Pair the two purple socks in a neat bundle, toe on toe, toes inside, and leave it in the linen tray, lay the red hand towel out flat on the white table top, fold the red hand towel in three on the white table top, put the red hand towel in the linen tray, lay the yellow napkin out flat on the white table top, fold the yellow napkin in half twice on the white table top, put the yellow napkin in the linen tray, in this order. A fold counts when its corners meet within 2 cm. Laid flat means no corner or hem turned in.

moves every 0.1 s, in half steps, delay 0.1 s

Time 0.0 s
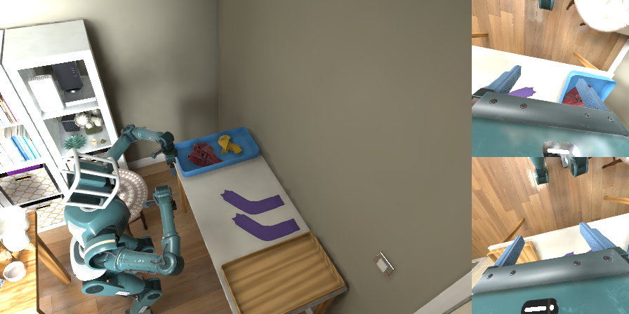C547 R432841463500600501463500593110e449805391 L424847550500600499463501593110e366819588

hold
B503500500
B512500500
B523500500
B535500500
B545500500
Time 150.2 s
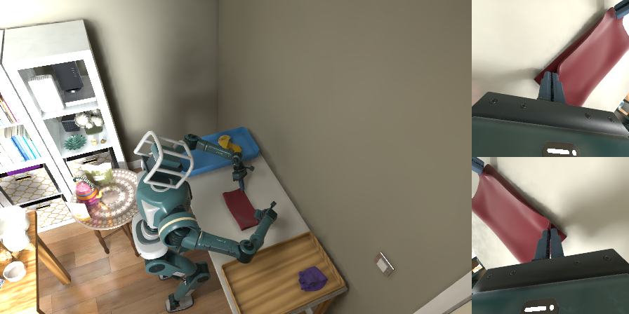C547 R552915515482587545593530478005e525847427 L528916566521587456454469417002e445854609

R501498498500500500500
hold
R502500501
hold
hold
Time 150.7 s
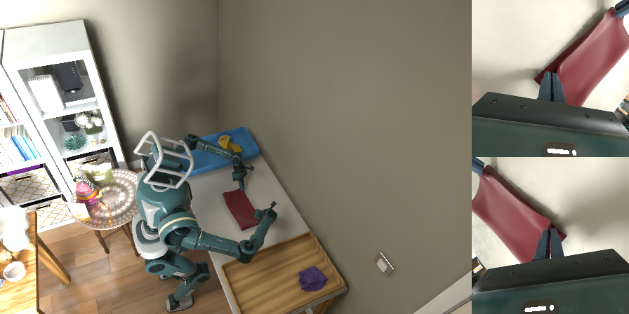C547 R552915515482587545593531478005e525847427 L528916566521587456454469417002e445854609

L502502501
L503502503
R503500500 L504502501
L506502502
R504500501 L506502502
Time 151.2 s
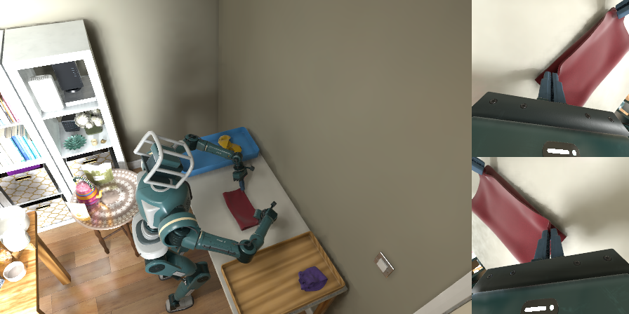C547 R552915515482587545593531478005e525847427 L528916566521587456454469417002e445854609

R504502501500500500504 L506502502500498500514
R506502500498502496500 L505502504504496498506
R507502498496504492513 L505502507510496498516
R510502498494506485500e505478497 L504502508515494494500
R511504496493508481514 L505502510519492493512
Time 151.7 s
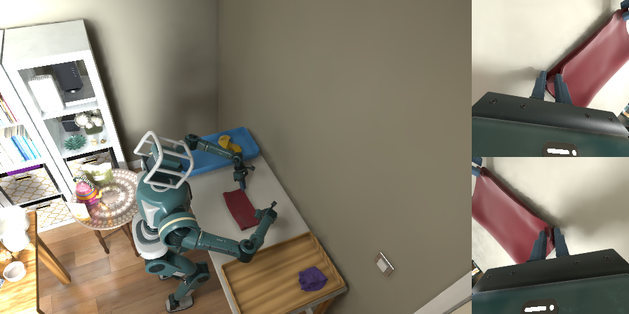C547 R554916515487589544593526475020e526846427 L530917568523589461456474414021e446854609

R511502496493508481500 L502502513519492493500
R511500493493508484503 L504500514516492493503
R512502492493506486500 L504502514512494495500
R515500494495504490500 L506500515510496495500
R515502494498502493500 L507500516508498496500
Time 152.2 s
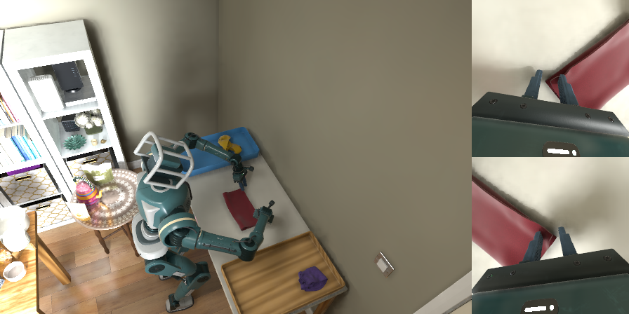C547 R557916513503592538594510468032e527841426 L531917571531592476460489409033e445852610

R516500493498502493504 L507502516507498498503
R515500492498502496500 L507502514504498498500
R514500496498502496500 L505498512503498500500
R511494496 L504492511503498500500
R508486496498502499503 L504486508501498498504
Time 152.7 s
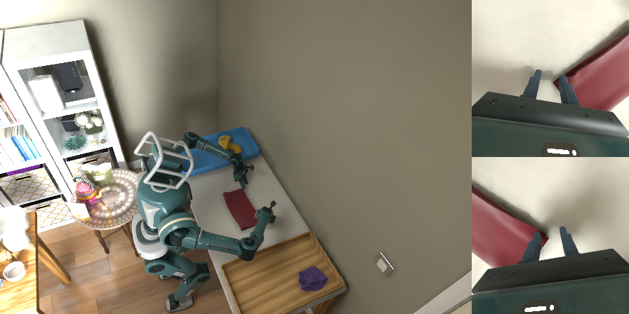C547 R561916512508593537594505466036e527840426 L532917575533593481462494408036e445852610

R508476496 L502476507501500498500
R507468498 L502468507
R507464498500500497500 L502464507
R507466498500500497503 L502466504
R504474498 L500474503
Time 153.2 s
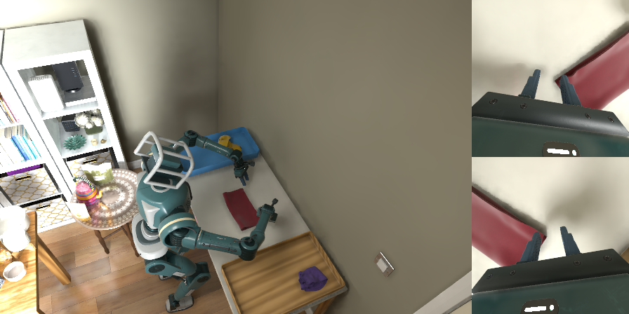C547 R563908511510593536594504465042e527837425 L533910577534592482462495408040e444849612

R501482498 L500482503503498500505
R500490500 L502490501
L500496500500500500497
L500500500
hold
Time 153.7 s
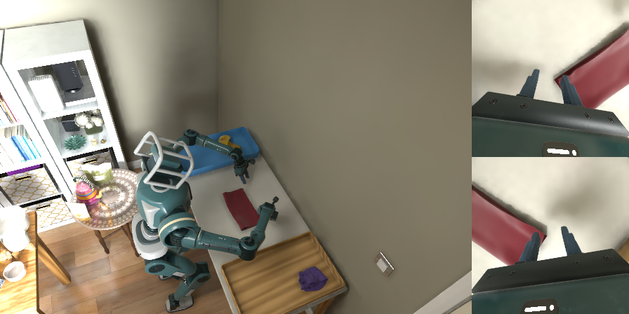C547 R563905511510593536594504465042e527835424 L533906577534593483463496407042e444847612

hold
hold
R493502499497506503500 L494502495500494503500
R485504496495514503504 L488504492502486507500
R480506496492518506500 L483506489501482511505e506490500
R477508493491522508500 L479508485500478513503
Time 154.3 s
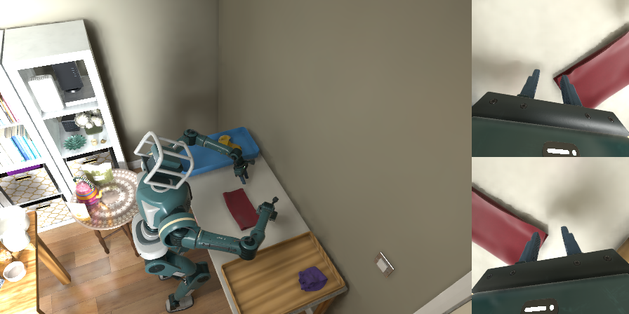C547 R562906511510593534592505461045e527834425 L532907577532593485467496406042e444847612

R472508492489526509500 L476510482500474513500
R470508493489530509500 L473510482498472514500
R467508493490532512500 L470510483499468517500
R467510493490532515500 L470510480499468517503
R465512492491534516500 L470510480496468517500
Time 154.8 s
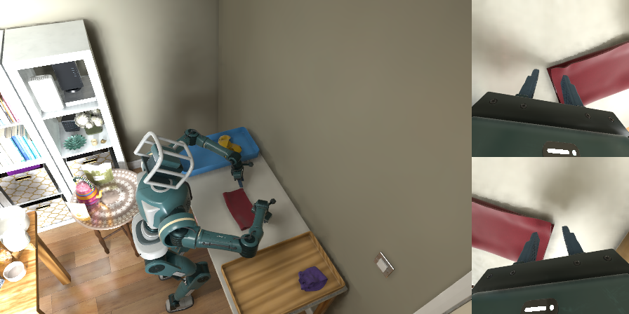C547 R554908508509597523579508439046e527833427 L525909572523597491492492401045e446846611

R465512492491534516505 L469510481494468516504
R465512492493532515500e502496510 L470510483494468516500
R468510494494530513500 L471508481493470515500
R471508494494528513500 L476508482492472512500e498502499
R474508494497526513500 L478506486492474512500
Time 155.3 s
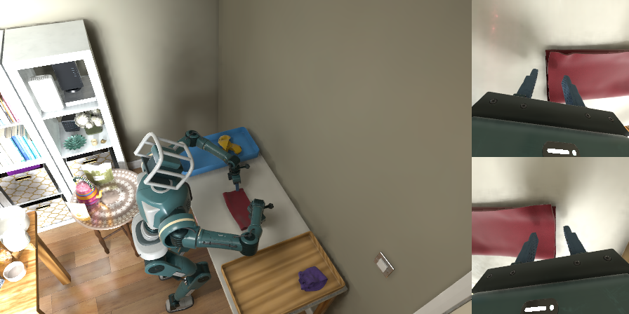C547 R545911506501599515556512418051e528832429 L517912567511599491522489403049e447848611

R478508495498520512500 L482508487494480510504
R483508496498516509500 L485508490496484507500
R490502499499510504503 L492504494497490503497
L496500499
R500500500500500500496
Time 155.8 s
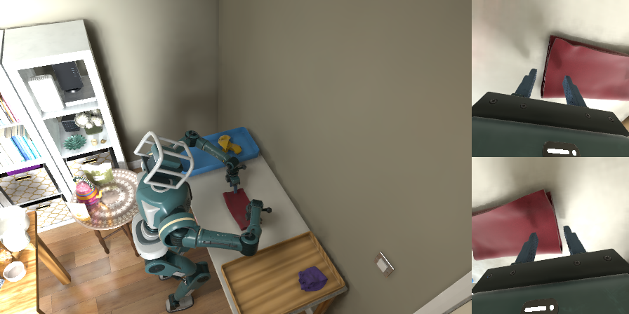C547 R540913505495599513539514409054e528833429 L513913564506599488540487409051e446849611

hold
hold
hold
hold
R511500499
R524500499
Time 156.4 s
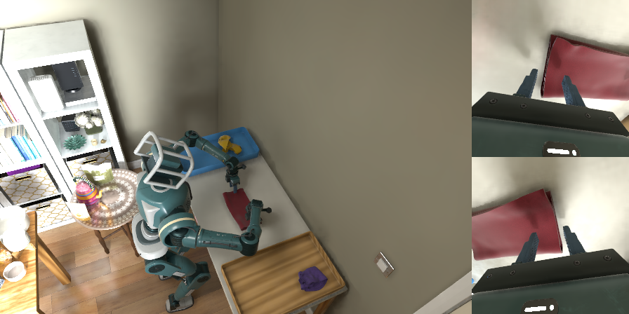C547 R540913505495599513539514409050e528833429 L513913564506599488540486409050e446849611

R541502498
R554502498
R559502498
R555502500
R547500500
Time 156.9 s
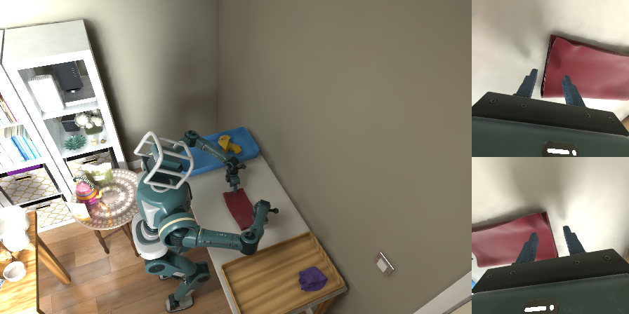C547 R551913504494599513539514409050e528834431 L513913564506599488540486409050e446849611

R531502500
R516508500
R506514500
R503518500
R500522500
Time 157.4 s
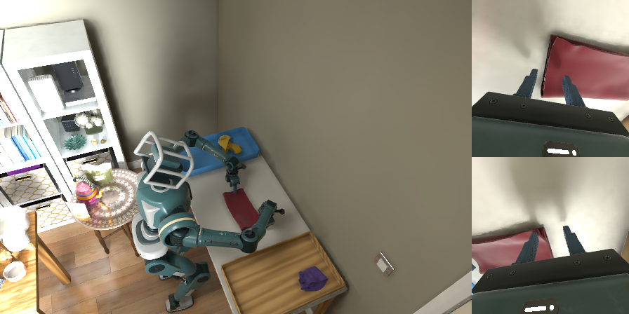C547 R558915504494599513540514409050e528836434 L513913564506599488540486409050e446849611

R500524500
R500524500
R500520500
R500514500
R501508498
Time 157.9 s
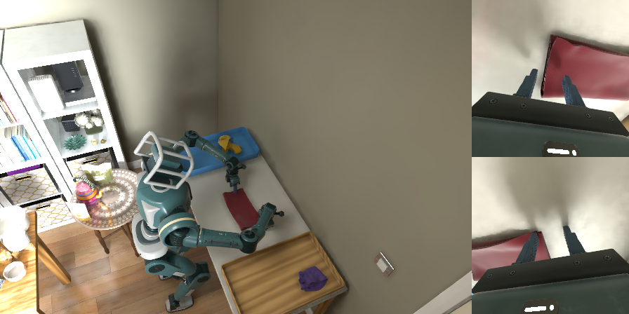C547 R558920504494599513540514409050e528839435 L513913564506599488540486409050e446849611

hold
R500504497
R500504494
hold
R500502494
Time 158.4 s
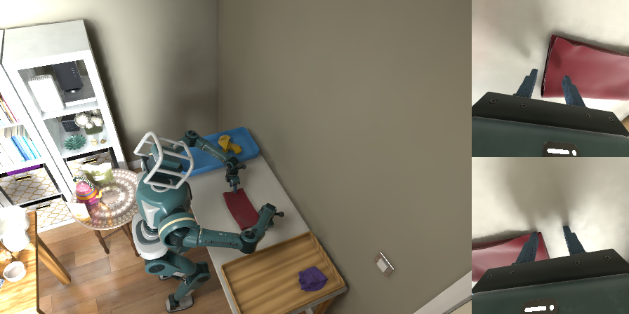C547 R558921504495599514540515409050e528840435 L513913564506599488540486409050e446849611

R498496496
R498486496
R497474497
R497468500
R497470500
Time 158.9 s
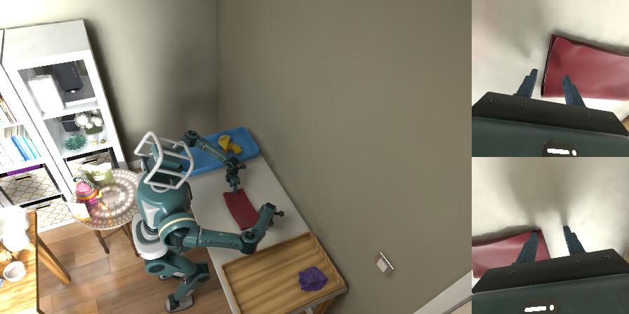C547 R558917503495599513539514409050e528838433 L513913564506599488540486409050e446849611

R494478500
R486488501
R475498502
R461506503
R449506504
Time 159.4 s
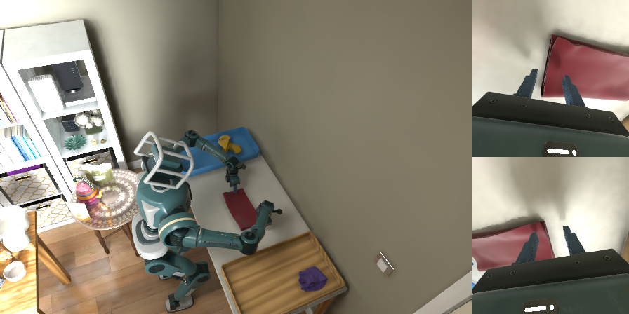C547 R554914503495599513539514409050e528835431 L513913564506599488540486409050e446849611

R445506503
R448504503
R458504504
R472502502
R486502501
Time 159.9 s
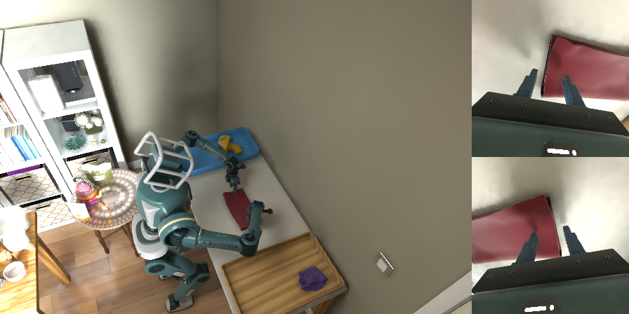C547 R541915504495599513540514409050e528835429 L513913564506599488540486409050e446849611

hold
hold
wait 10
R498504499 L500506500
R498510499 L500514500
R498516499 L501522498
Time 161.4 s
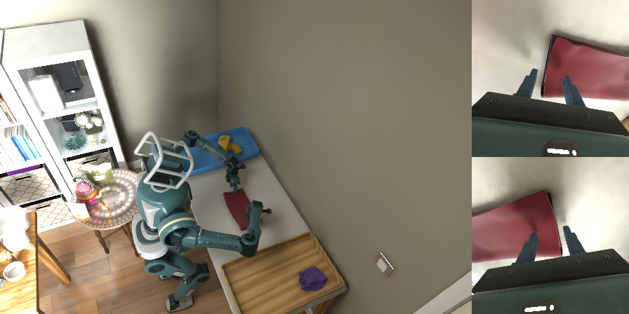C547 R540915505495599513540514409050e528835429 L513914564506599488540486409050e446849611

R500518500 L501526498
R500518500 L498528499
R500518500 L500526500
R500516500 L500522500
R500512500500500500495 L500518500500500500495
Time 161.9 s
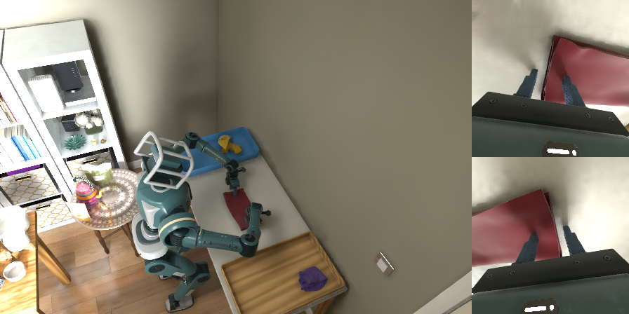C547 R540920504495599513540514409050e527837429 L513920564506599488540486409050e446852610

R499508502502500501500 L500510497
R497506503503500503492 L501506496497500500491
R497506503503500503500 L501504496496500499500
R499506502502500501495 L501504498496500499494
R499504504503500503500 L503504497496500499500
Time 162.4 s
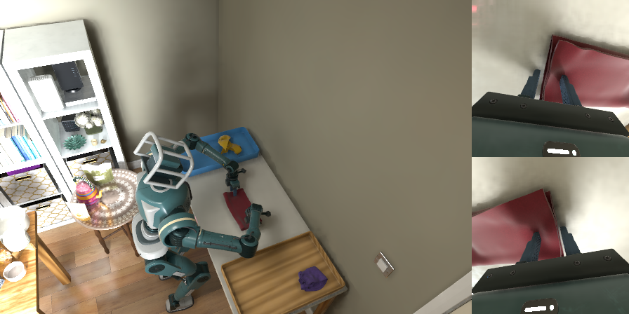C547 R539921505493599516539517410040e527839429 L513922563507599485540484410040e446853609

R499506504503500503494 L503506497496500499495
R499504504504500501500 L501504496496500499500
R497504503506500502494 L501504498496500499494
R496506505507500504500 L501504496494500498500
R497506503507500504495 L502504494493500496494
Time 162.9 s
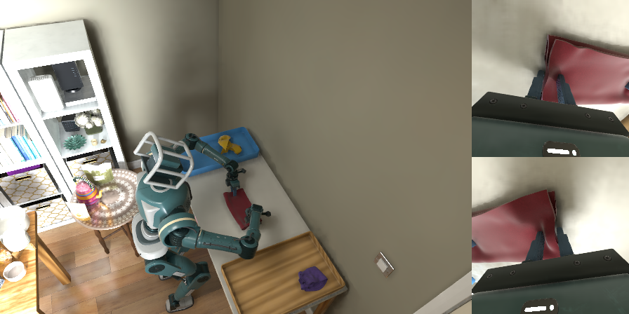C547 R539921507492598520539522411025e527840428 L514922561508598481539479410025e445854610

R496504505509500505500 L502504494490500497500
R497506503510500506494 L501506496488500495494
R496506505513500506500 L502504494485500496500
R496506505513500506494 L501504496485500496495
R496504505509500505500 L502504494490500497500
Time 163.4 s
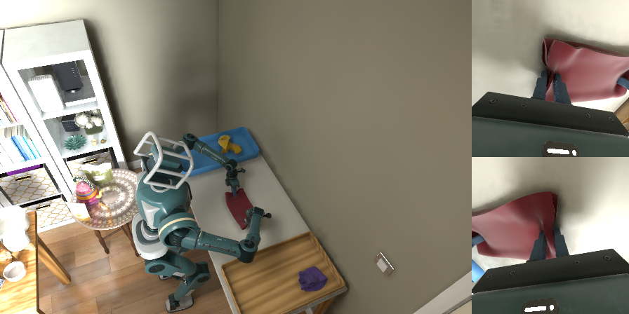C547 R538921508488595530538532413016e526842424 L515921560513595471538469413015e442855611

R496504505 L501504496
R496504505502500501500
R497504503502500501496 L500504497
R499504502500500500505
R499504502499500502490 L500504497500500500494
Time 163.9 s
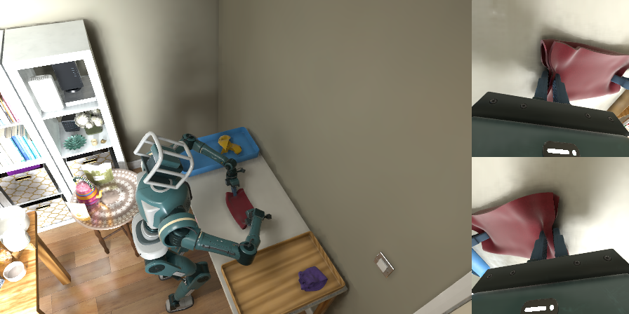C547 R538921509486593534537537415014e525843423 L515921559514593467538464415011e441856611

L500504497500500500494
R498506499499500502495 L498506499
hold
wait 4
R498496496 L497498500
R497486495 L497486497
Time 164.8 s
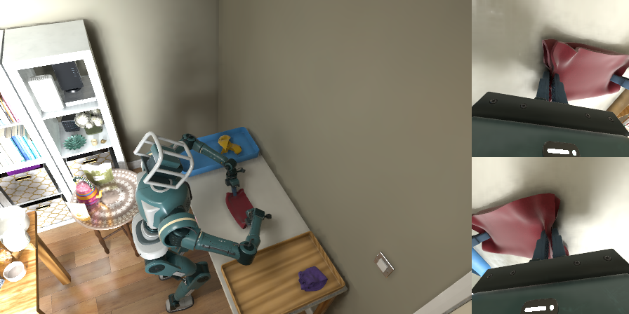C547 R538921509486593534537537415009e526843423 L515921559515593467537464415007e441856611

R497474495 L495476496
R497466495e501476490 L495466496
R497458495 L495458496
R495456493 L497456495
R494454495 L495454493
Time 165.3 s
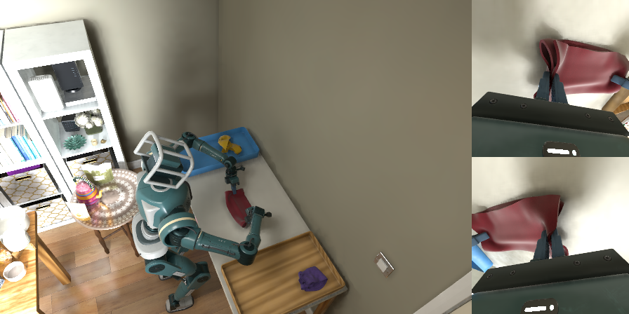C547 R537914508485593534537537415007e526839421 L514914558515593467538464415006e440852612

R497454495 L497452495
R497454495 L495454493
R497454495 L495454493
R497456495 L495458493
R498462493 L497462495
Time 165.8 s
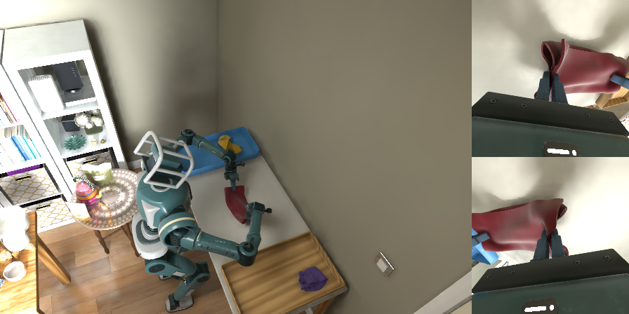C547 R536901506485593534537537415007e525833417 L513902556514593467538464414006e440848614

R498470496 L498470496
R497476497 L497476497
R498486499 L498486499
hold
hold
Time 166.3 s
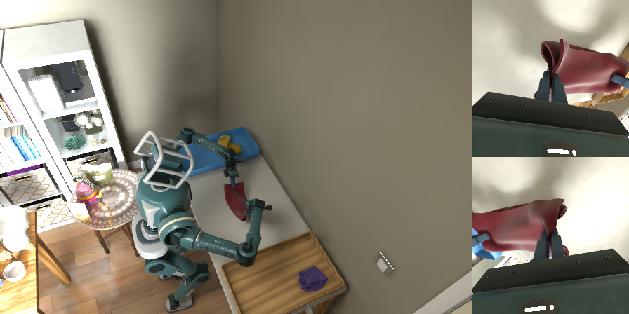C547 R535894505485593534537537415007e525830415 L512894555514593467538464414006e441845614

R500500500
hold
hold
R498500499
hold
R500500500
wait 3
B499498500
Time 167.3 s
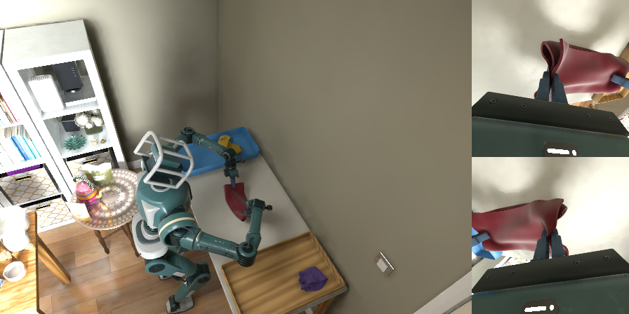C547 R535894505485593534537537415007e525830415 L512894555514593467538464414006e441845614

B499493500
B500487500
B500481500
L500500500 B500476500
B500471500
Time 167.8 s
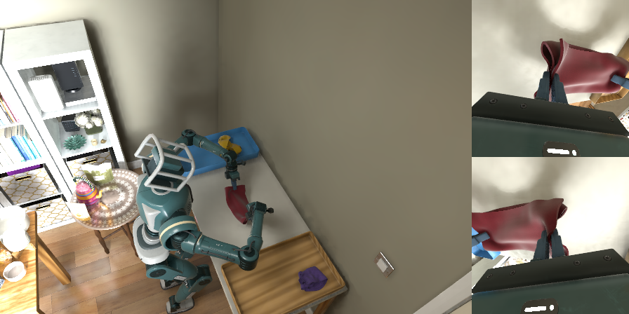C547 R537894500485593534537537415007e526830411 L514894549514593467538464415006e442845610

B500468500
B500466500
B500464500
B500463500
B500464500
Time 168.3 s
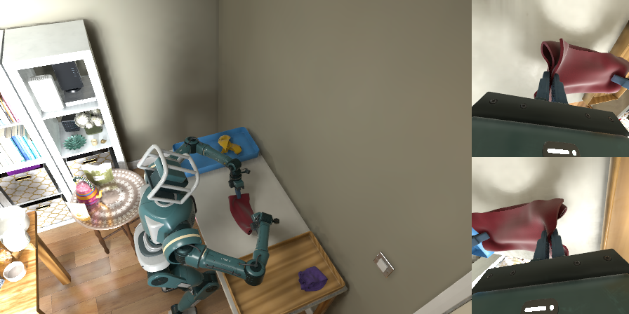C547 R543894483485593534537537415007e532830395 L521894533514593467538464415006e448845594

B500466500
B500468500
B500471500
B500476499
B500481500
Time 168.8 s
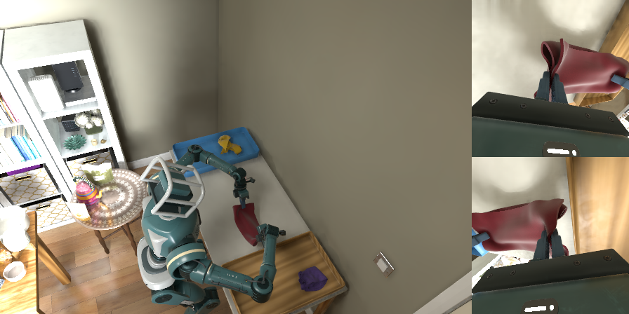C547 R550894467485593534537537415007e539830378 L527894517514593467538464414006e455845577

B500487500
B500493500
hold
hold
hold
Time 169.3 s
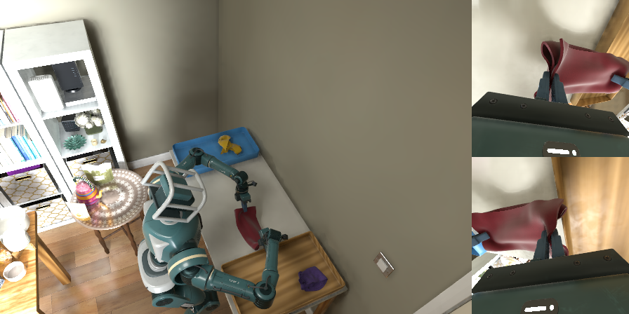C547 R551894462485593534537537415007e541830372 L529894512514593467537464414006e457845571

hold
hold
R501498493 L501498493
R502494486 L502494486
R504490474 L503490471
R505488463 L504488461
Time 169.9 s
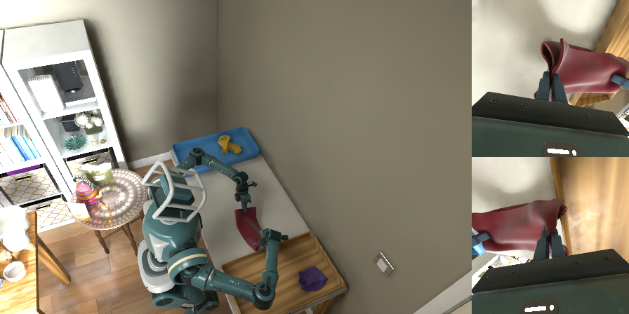C547 R552893460485593534537537415007e541830371 L529894510514593467537464414006e458845571

R504488451 L506488453
R504488446 L505488447
R507488443 L504490443
R507492443 L504492443
R505496439 L506498440
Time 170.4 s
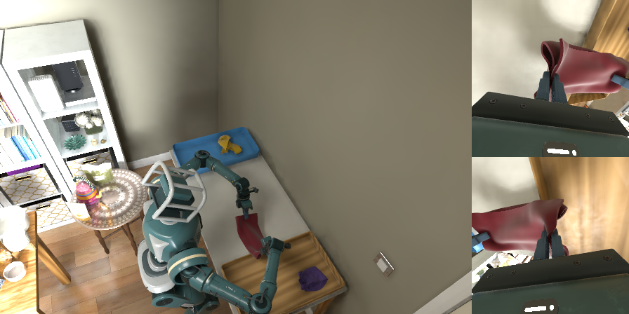C547 R553890447485593534537537415007e536829360 L530891497514593467537464414006e466845567

R504500433497500500500 L506500434502500501500
R505502423496500499500 L505502423504500501500
R505502413496500499500 L505502413504500501500
R505502405494500498500 L506504406504500501500
R504504402494500498500 L504504402506500502500
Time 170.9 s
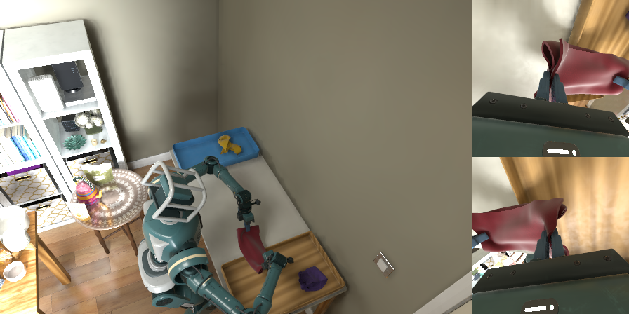C547 R554890427486594531537534414007e527829346 L532891477513594470538467414006e479846557

R504504399493500496500 L504504399507500504500
R502504402491500498500 L504504402507500504500
R502504408491500498500 L504504409506500502500
R503504413491500498500 L503504416506500502500
R504504424 L504502427506500502500
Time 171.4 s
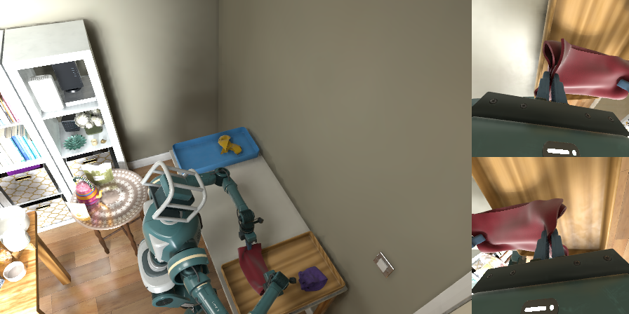C547 R555891401489596525538528412007e512830332 L533892451510596476539474412006e494846535

R503502437494500498500 L502500439506500502500
R502502454494500498500 L501502456504500501490
R502500473 L500502472
R502500486496500499500 L500500487
hold
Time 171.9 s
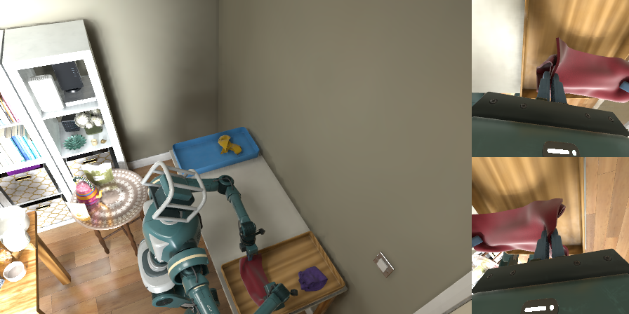C547 R555891389490597522538524411007e504830327 L533893439509597479539477411005e500845521

L500500500
hold
hold
hold
hold
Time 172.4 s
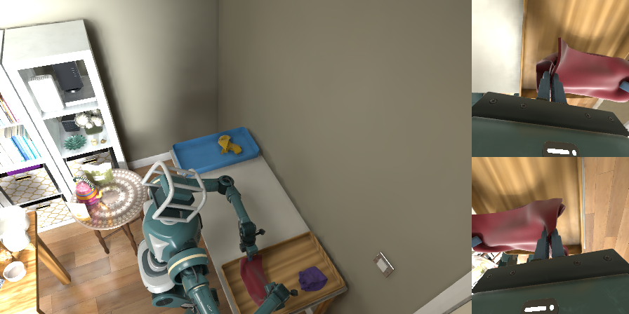C547 R555892388490597521539523411007e504830327 L533893438509597479539477411005e500845520

hold
R503500500
hold
hold
hold
R500506500 L500504500
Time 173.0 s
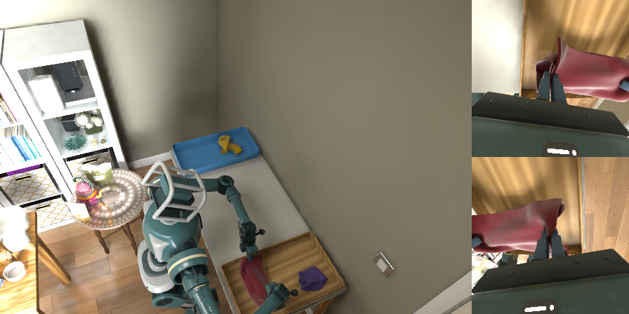C547 R556892388490597521539523411007e504830328 L533893438509597479539477411005e500845520

R500512500 L501512498
R501520498 L501520498
R501526496 L501526498
R500528497 L500528497
R501526498 L500528497
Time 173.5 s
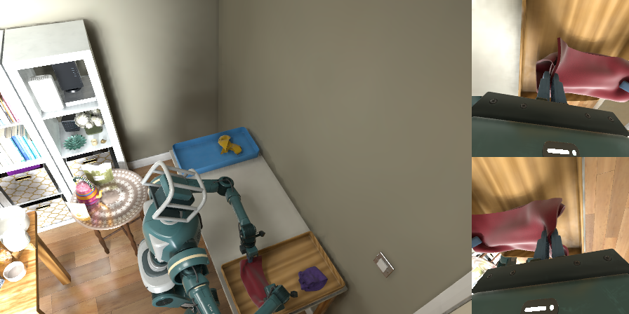C547 R556896388490597521538523411007e505830328 L534898438509597479539477411005e499846520

R500524497 L498524499
R497522497 L496522499
R493520496 L491520498
R488520495 L487520497
R487518494 L485518496
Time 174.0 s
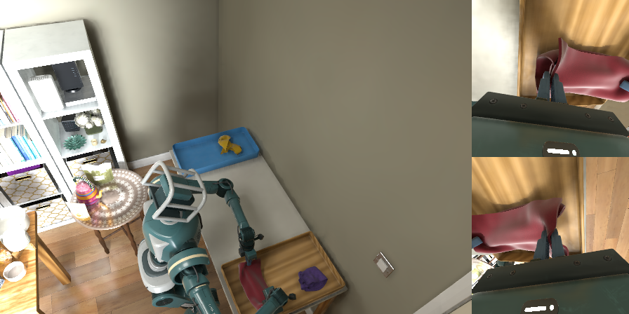C547 R555902388490597521539523411007e505831328 L532904437509597479539477411005e499850519

R485518493 L485518496
R484518494 L485518496
R484518494 L487518494
R488518495 L488518495
R491518495 L488518495502500501500
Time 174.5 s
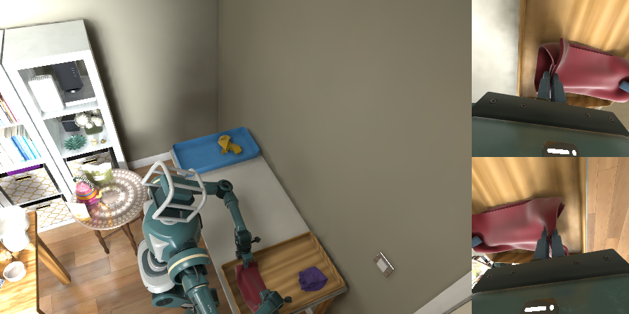C547 R551907386490597521538523411007e502831327 L529909436509597479539477411005e498852519

R493520496 L490518497
R494520498498500499500 L494520498
R494520498497500497500 L496520499504500501500
R496520499494500498500 L496518499
R497516497 L496516499504500501500
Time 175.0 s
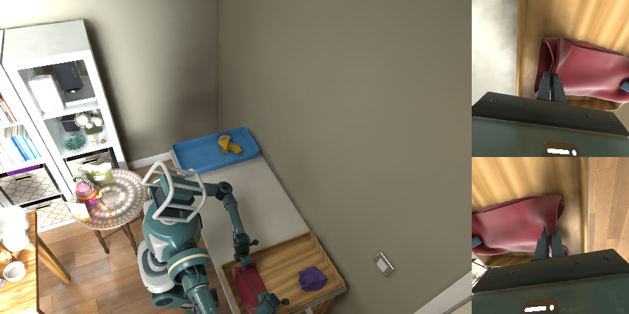C547 R549912385491598520539522410007e502832326 L527914435508598481539479410005e497855518

R498510499 L497512500503500503500
R501504498498500499500
R501502498 L498502499
R500500500498500499500
hold
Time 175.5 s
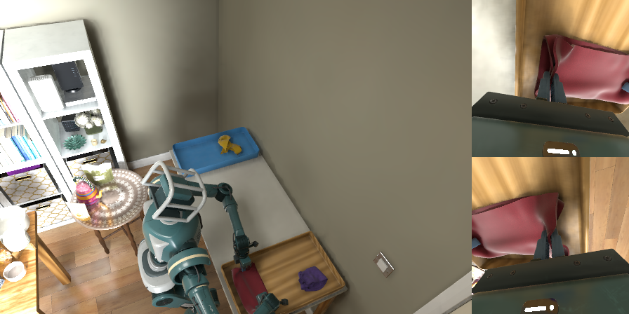C547 R549914385492598519539520410007e503832327 L526916435507598483540481410005e497856516

R500500500
hold
R501502498498500499500 L500500503503500500500
R501506498496500499500 L500504503504500501500
R500508497491500498500 L500506503507502504500
R501510496488500495500 L500508503509502505500
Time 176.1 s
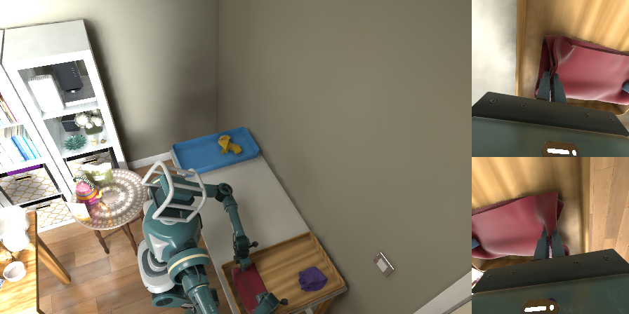C547 R549915385492598517539519410007e503832327 L526916435507599484540483410005e497856516

R502510494490500494500 L499508504510500503515
R502508494488500495500 L498506506512500505503
R502504494490500497511 L498504506512500505506
R502504494490500497500 L498502506510500503500
R503504490491500495517 L496502507509500505515
